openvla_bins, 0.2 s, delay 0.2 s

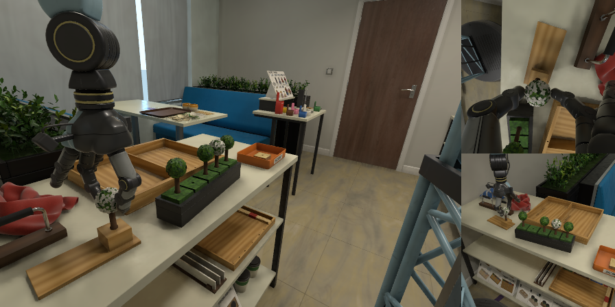R -243 86 470, -4 94 34, -89 -19 42, 48, tips 0 -37 176, 30 123 158, 0 34 178, -30 121 161. Camera 364, 4 -94 -34

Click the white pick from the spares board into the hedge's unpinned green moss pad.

128 125 127 128 128 128 53 128 129 128 128 124 131 128 127 128 128 125 130
